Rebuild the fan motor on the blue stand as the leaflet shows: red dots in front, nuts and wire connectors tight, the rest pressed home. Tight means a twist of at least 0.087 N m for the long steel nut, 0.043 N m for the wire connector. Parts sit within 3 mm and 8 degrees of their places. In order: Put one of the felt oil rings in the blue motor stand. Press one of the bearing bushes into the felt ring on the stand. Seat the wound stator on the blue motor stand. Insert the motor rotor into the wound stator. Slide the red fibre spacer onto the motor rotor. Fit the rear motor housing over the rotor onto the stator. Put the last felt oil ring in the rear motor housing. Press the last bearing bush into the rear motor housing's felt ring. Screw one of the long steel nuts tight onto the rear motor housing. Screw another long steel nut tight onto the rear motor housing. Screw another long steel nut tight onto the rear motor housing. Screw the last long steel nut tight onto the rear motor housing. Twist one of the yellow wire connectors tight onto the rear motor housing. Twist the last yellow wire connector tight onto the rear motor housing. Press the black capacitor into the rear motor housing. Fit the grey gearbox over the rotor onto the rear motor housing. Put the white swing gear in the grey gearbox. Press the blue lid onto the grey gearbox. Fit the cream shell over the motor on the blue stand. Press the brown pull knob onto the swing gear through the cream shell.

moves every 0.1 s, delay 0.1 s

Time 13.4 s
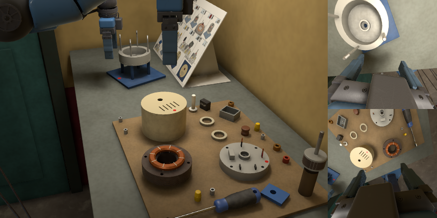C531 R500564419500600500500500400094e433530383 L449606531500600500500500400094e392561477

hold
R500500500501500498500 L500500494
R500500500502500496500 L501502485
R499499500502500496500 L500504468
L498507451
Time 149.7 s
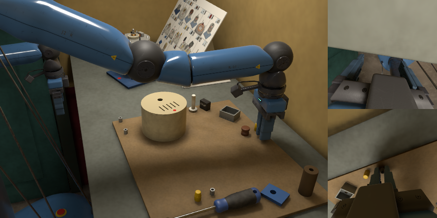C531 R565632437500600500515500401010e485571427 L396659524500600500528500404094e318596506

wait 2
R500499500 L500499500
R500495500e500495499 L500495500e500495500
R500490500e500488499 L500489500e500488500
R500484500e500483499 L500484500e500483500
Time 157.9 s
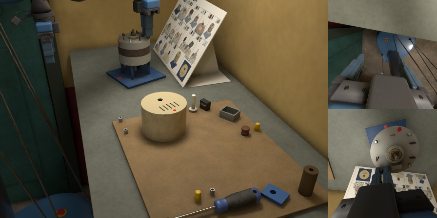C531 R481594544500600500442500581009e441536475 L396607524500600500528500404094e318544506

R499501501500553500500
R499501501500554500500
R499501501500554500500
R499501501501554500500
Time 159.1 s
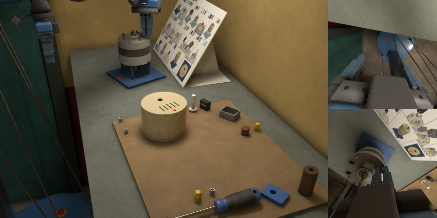C531 R481594544500600500593500464009e440536475 L396607524500600500528500404094e318544506

R499501501500554501500
R499501501501554501500
R499501501501554500500
R499501501500554500500
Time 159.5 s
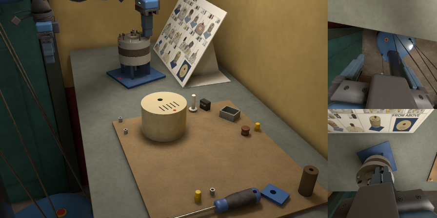C531 R481594544500600500537500407009e440536475 L396607524500600500528500404094e318544506

R499501501500554501500
R499501501500554500500
R499500501500554500500
R499500501501554500500
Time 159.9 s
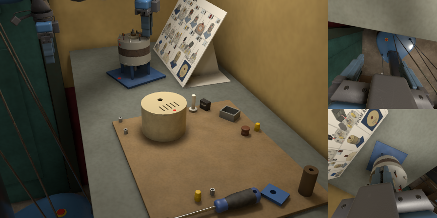C531 R481594544500600500466500406009e440536475 L396607524500600500528500404094e318544506

R499500501501554500500
R499500501501554500500
R499500501500554500500
R499500501500554501500
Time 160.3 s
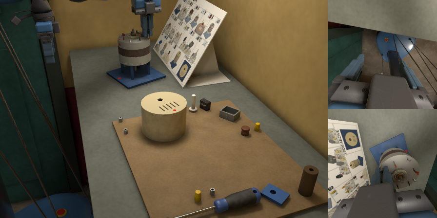C531 R481594544500600500405500470009e440536475 L396607524500600500528500404094e318544506

R499501501501551501500
R499501501501532500500
hold
hold
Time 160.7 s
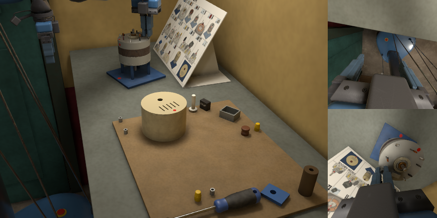C531 R481594544500600500404500528009e440536475 L396607524500600500528500404094e318544506

hold
R500500500
hold
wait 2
R500500501500500500514
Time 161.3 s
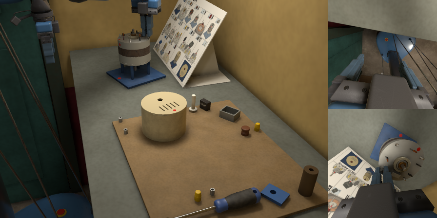C531 R481594544500600500404500528009e440536475 L396607524500600500528500404094e318544506

R500500501500500500507
hold
hold
hold
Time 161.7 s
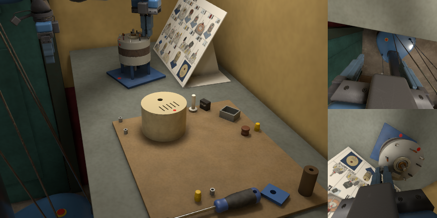C531 R481594544500600500404500528013e440536475 L396607524500600500528500404094e318544506

hold
R500500499500492500500
R499500499500471500500
R499500499500454500500
